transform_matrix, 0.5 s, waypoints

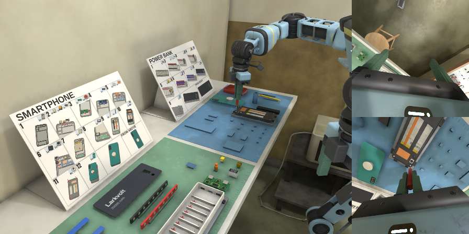R 460 -321 922, -1 0 -100, -39 92 0, 11. L 290 389 1041, 0 0 -100, -25 97 0, 110. Base. Camera 530 855 1418, 16 -87 -46, -98 -17 0
right matrix: -0.921 -0.389 -0.006 0.460 -0.389 0.921 -0.004 -0.321 0.007 -0.001 -1.000 0.922; gripper: 0.011
left matrix: -0.967 -0.255 -0.003 0.290 -0.255 0.967 0.001 0.389 0.003 0.002 -1.000 1.041; gripper: 0.110
base: 0.000 0.000 0.000

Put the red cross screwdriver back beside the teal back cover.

right matrix: -0.948 -0.319 -0.007 0.460 -0.319 0.948 -0.003 -0.321 0.007 -0.001 -1.000 0.914; gripper: 0.004
